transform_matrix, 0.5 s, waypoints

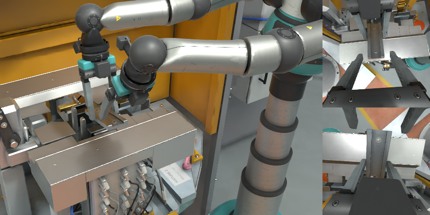R 575 -73 203, 0 25 -97, 100 1 1, 52. L 572 5 255, 1 -51 -86, -100 -2 0, 69. Camera 926 715 811, -45 -69 -57, -85 52 5
right matrix: -0.013 1.000 0.005 0.575 0.968 0.011 0.250 -0.073 0.250 0.008 -0.968 0.203; gripper: 0.052
left matrix: 0.017 -1.000 0.010 0.572 -0.858 -0.020 -0.513 0.005 0.513 0.000 -0.859 0.255; gripper: 0.069

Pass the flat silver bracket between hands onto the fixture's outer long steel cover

right matrix: -0.013 1.000 0.004 0.575 0.968 0.012 0.250 -0.073 0.250 0.007 -0.968 0.203; gripper: 0.042
left matrix: 0.009 -1.000 0.007 0.574 -0.858 -0.012 -0.513 -0.019 0.513 -0.001 -0.858 0.216
